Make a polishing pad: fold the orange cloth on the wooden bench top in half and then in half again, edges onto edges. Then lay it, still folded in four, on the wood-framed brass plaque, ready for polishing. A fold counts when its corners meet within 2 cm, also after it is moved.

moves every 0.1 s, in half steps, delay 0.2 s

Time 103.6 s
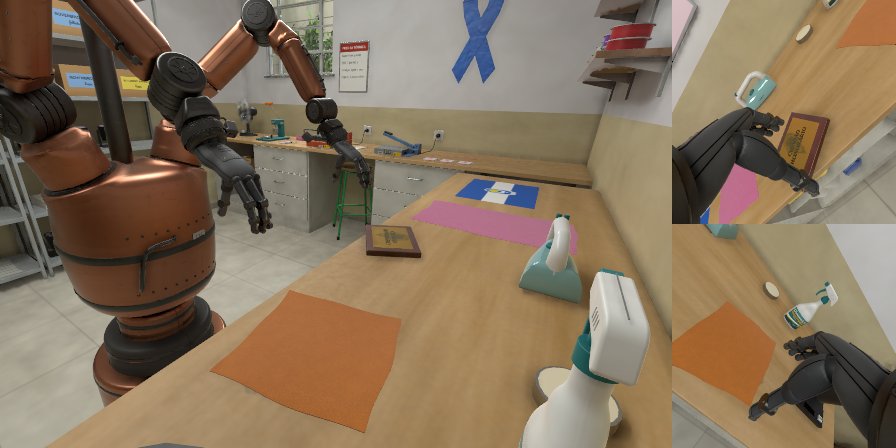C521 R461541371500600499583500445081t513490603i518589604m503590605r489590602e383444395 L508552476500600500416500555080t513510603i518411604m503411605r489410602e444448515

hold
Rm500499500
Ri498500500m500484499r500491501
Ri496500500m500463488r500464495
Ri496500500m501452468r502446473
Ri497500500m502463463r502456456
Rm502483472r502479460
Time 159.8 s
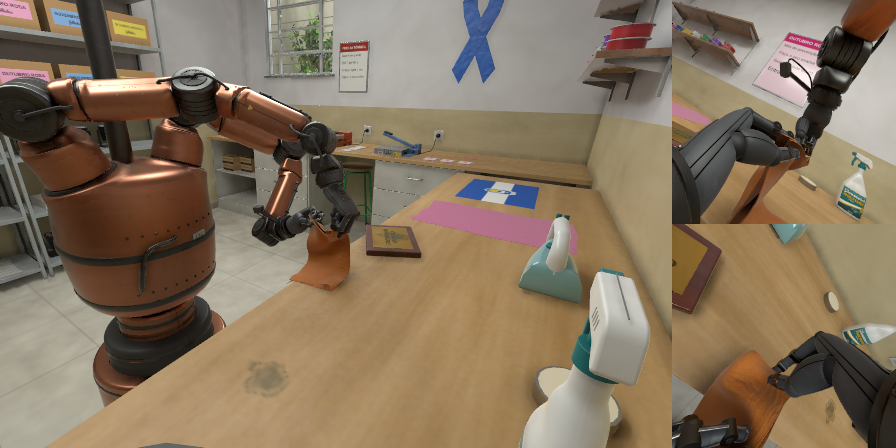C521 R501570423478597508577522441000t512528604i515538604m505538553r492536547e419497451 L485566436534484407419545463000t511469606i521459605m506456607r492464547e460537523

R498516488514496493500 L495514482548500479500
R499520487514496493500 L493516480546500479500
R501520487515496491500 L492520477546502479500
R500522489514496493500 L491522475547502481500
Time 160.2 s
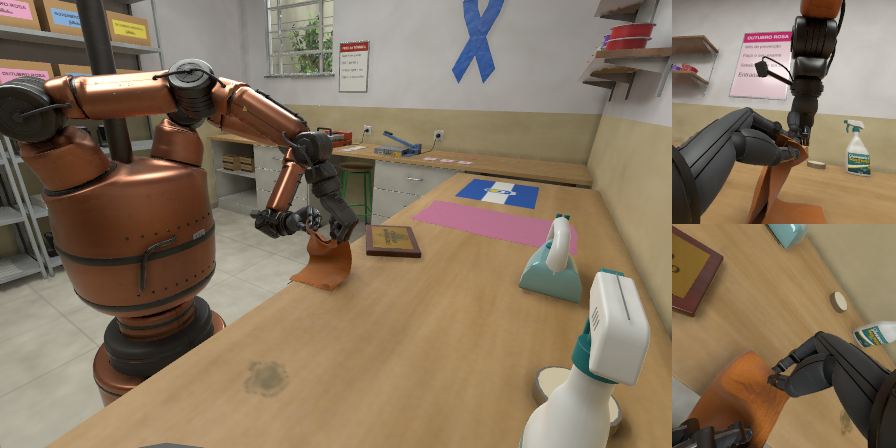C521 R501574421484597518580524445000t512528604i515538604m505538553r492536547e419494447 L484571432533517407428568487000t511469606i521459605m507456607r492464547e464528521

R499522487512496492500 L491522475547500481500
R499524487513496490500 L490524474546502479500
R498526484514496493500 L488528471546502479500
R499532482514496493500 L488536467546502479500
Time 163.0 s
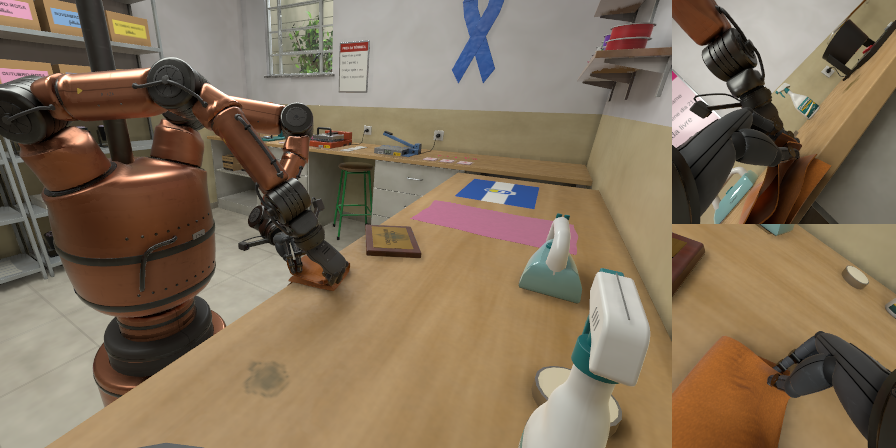C521 R497593411499591541582525448000t511527605i515538604m505538553r492536547e422495424 L476589418541567439463574557000t511469606i521458605m506456607r492464547e470515499

R504498502498498499500 L498498499500498500500
R509496504498492499500 L503500499500492500500
R515496506500488500500 L505502498499488502500
R517496507500486500500 L508504497499486502500
R514500508500488500500 L505506498500488500500
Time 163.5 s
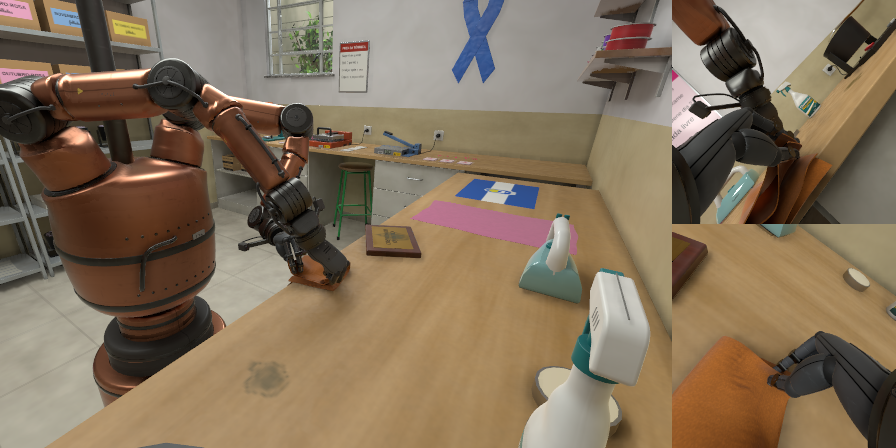C521 R498592412498591541583524450000t511527605i515538604m505538553r492536547e422496424 L477590418543567440462574556000t511469606i521458605m506456607r492464547e470515499

R508506506 L501510498
R504508502501498498500 L498512499
R503508499 L497510501
L497506501
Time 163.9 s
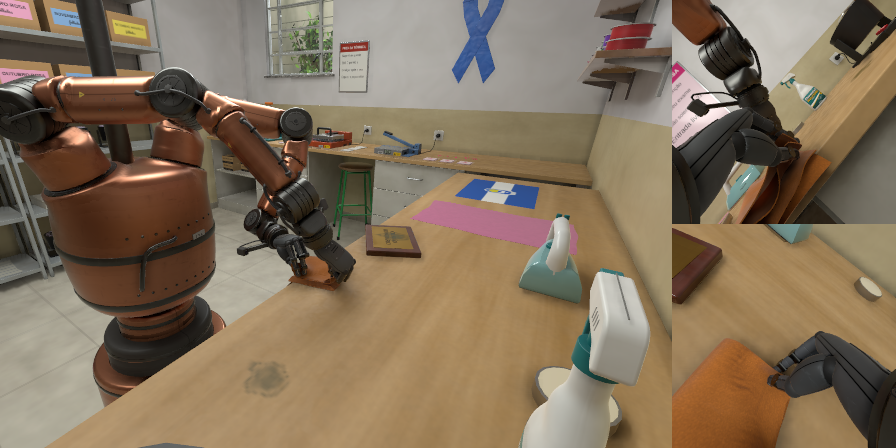C521 R501593413494591541587525457000t511527605i515538604m505538553r492536547e422500424 L478592417548568444458574553000t511469606i521458605m506456607r492464547e469518498

R500502500
L497504501499500502500
hold
hold
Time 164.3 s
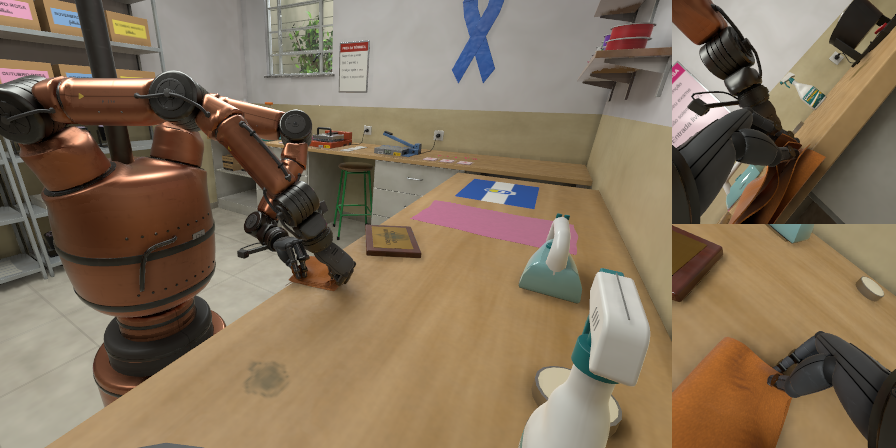C521 R501594413495591541587524457000t511528605i515538604m505538553r492536547e422501423 L478593417548567444458574553000t511469606i521458605m507455607r492464547e469520498

L496504500
R499502497500502500500 L495504502499502502500
R495502496500506500500 L490504502499506502500
R491502496500508500500 L488504502500508500500
R489502495500510500500 L486504503501510503500
R489500495500510500500 L486504503501510503500
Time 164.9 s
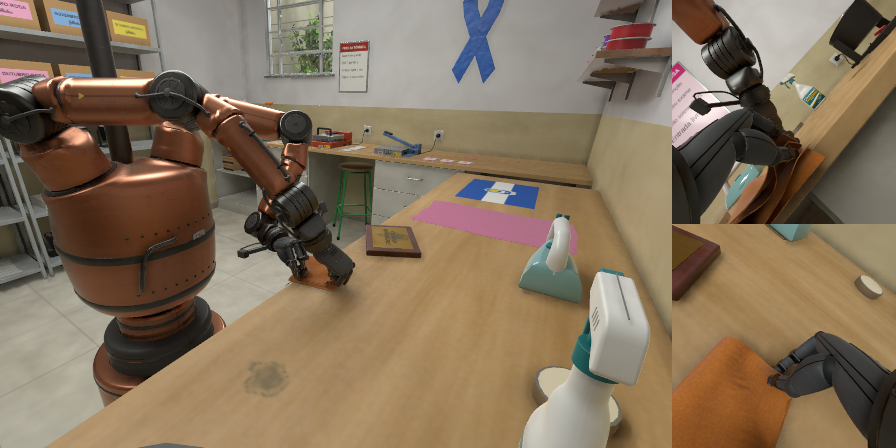C521 R500594413495591541587524456000t511527605i515538604m505538553r492536547e422500423 L478593417547567443458574552000t511468606i521458605m507455607r492464547e469520498

R489500495500508500500 L488504503499510502500
R493502497500506500500 L490502502499508502500
R496500498500504500500 L493500501
R498500499 L493496501
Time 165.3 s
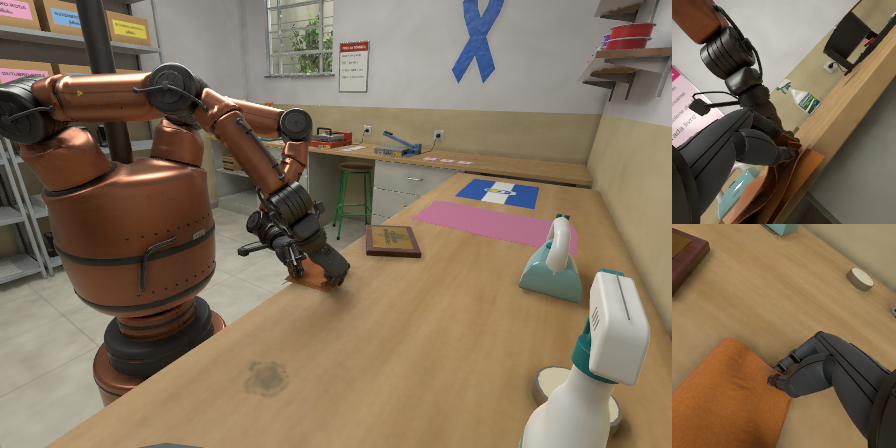C521 R498594412498591541583524450000t511528605i515538604m505538553r492536547e422497423 L476593418543567440462574555000t511468606i521458605m507455607r492464547e469518498

L496486500
L496480500
L496484500500502500500
hold
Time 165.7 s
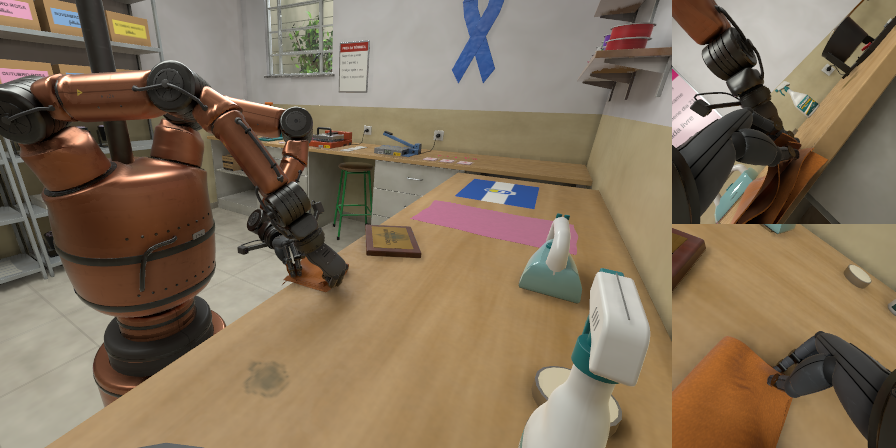C521 R497594412499591541582524448000t511527605i515538604m505538553r492536547e422496423 L476592418542567439463574556000t511469606i521458605m507455607r492464547e469517499

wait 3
L496496500
Lt503483493i498504498m498507495r500500501
L494494499t502504499i500487502m499489499r500501504
L492494503t502524500i501471502m500474500r500502506
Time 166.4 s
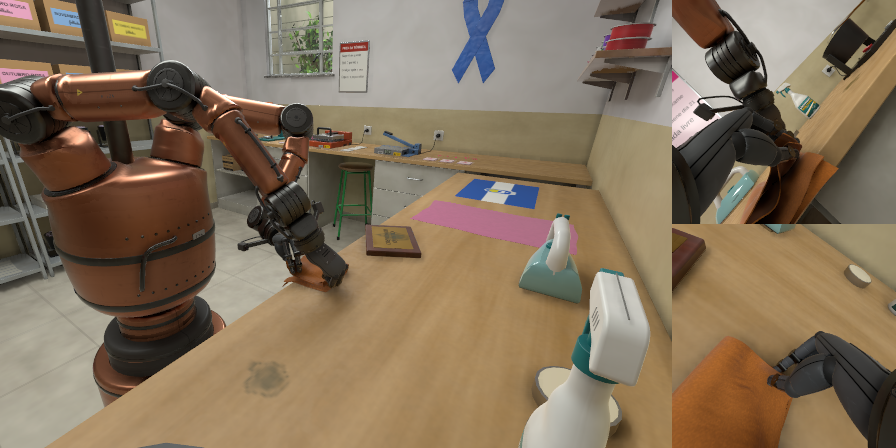C521 R497594412499591541582525448000t511527605i515538604m505538553r492536547e422496423 L476590418542567439463574556000t511469606i521458605m506456607r492464547e470515499

L489494506499500502500t502530499i499468499m500470499r500501505
L486494512i499481499m500478499r500501505
L480494515500498500500i498489498m499489499
L475496518498494499500m500496499
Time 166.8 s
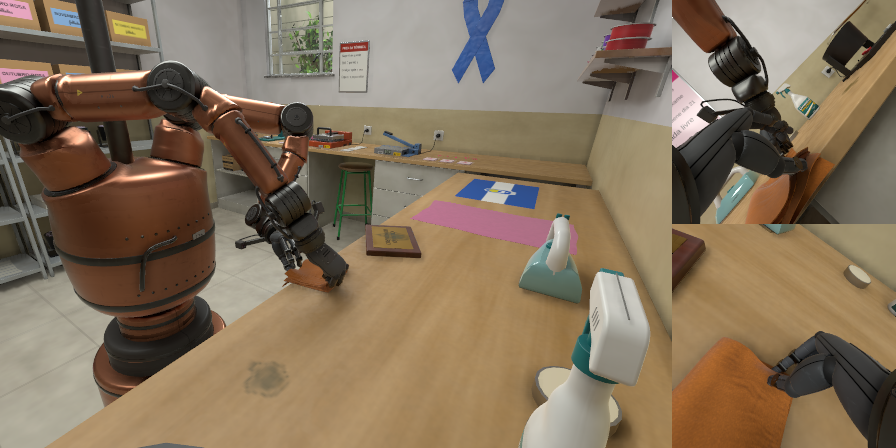C521 R498594412499591541582524448000t511528604i515538604m505538553r492536547e422496423 L473589419541568439463574556047t513490606i521430607m506430606r492465553e470515500

L477502518498490499500e496524514
L481504520498486499500
L486508518498482499500
L491510516497480497500
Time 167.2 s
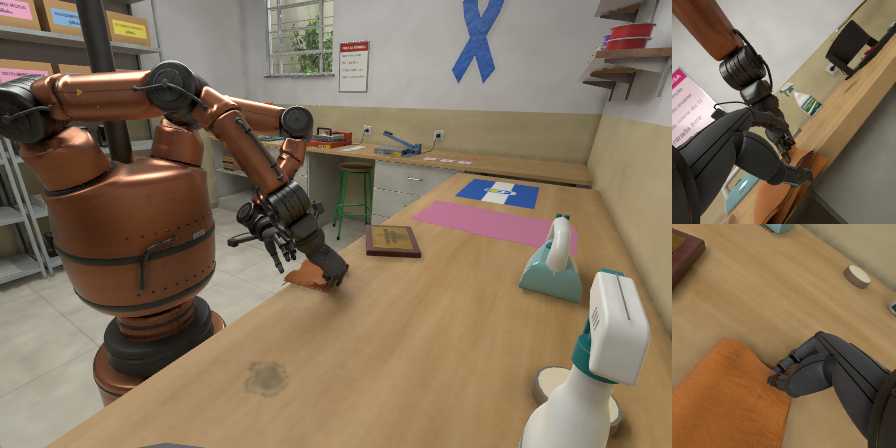C521 R498594412499591541582524448000t511528604i515538604m505538553r492536547e422496423 L469589423545567441460574554062t513498604i520424606m506424605r492466555e469517502

L497512512497480497500
L503514508496480498500
L507516505498480499500
L506516502498480499500
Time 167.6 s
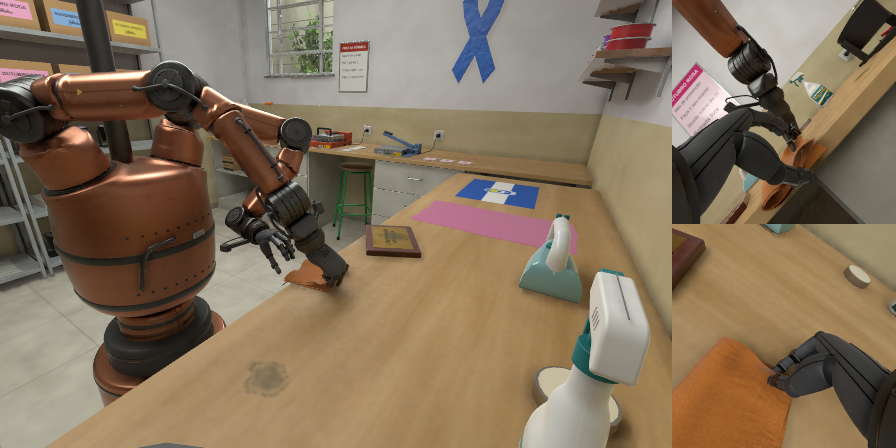C521 R498594412499591541582524448000t511528604i515538604m505538553r492536547e422496423 L468591426555565447454576546062t513498604i520424606m506423605r492466555e468525503

L507514499497482497500
L509514495497484497500
L507512494498484499500
L505510493498486499500
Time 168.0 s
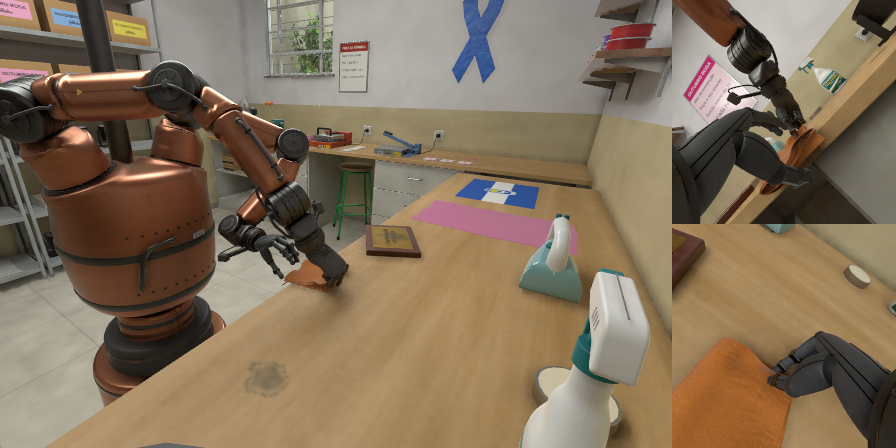C521 R498594412499591541582524448000t511528604i515538604m505538553r492536547e422496423 L469594427563563454449578537062t513498604i520424606m506423605r492466555e465533501

L504510495498488499500
L504508495500492500500
L503506497500496500500
L504502500
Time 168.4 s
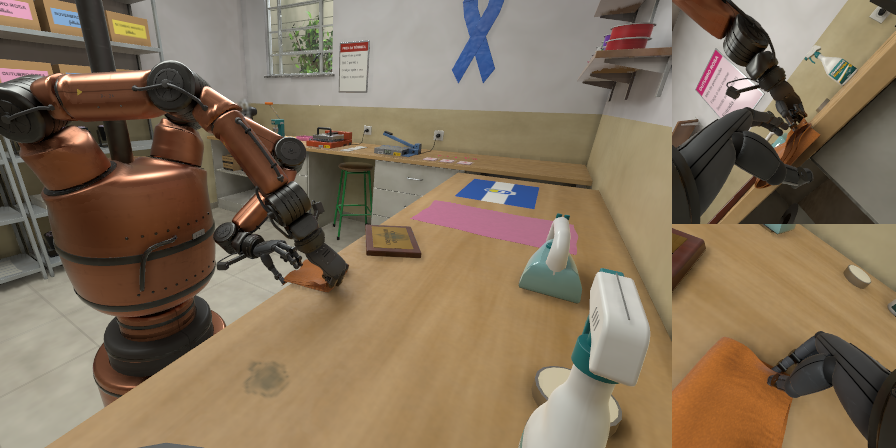C521 R498594412499591541582524448000t511528604i515538604m505538553r492536547e422496423 L471597426567562460446578531062t513498604i520424606m506423605r492466555e463539499

hold
hold
hold
L510500491
L522502483501500498500
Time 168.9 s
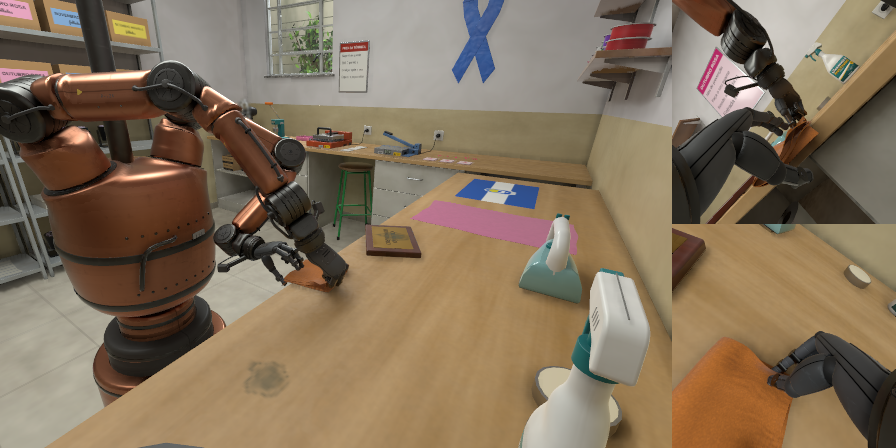C521 R498594412499591541582524448000t511528604i515538604m505538553r492536547e422496423 L472597426568562461446578530062t513498604i520424606m506423605r492466555e463540499

L528502481
L527500483
L524496484
L519488486
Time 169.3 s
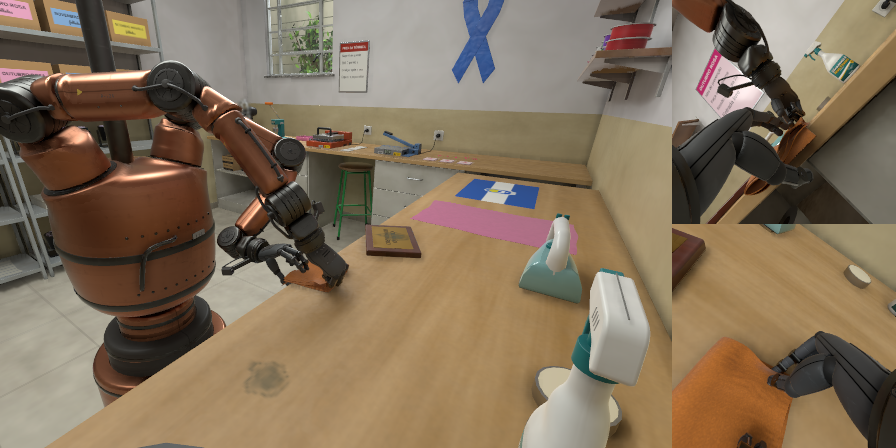C521 R498594412499591541582524448000t511528604i515538604m505538553r492536547e422496423 L476598423568562461446579530062t513498604i520424606m506423605r492466555e463539497

L510478491
L501470498
L500466500
L500468500501500498500
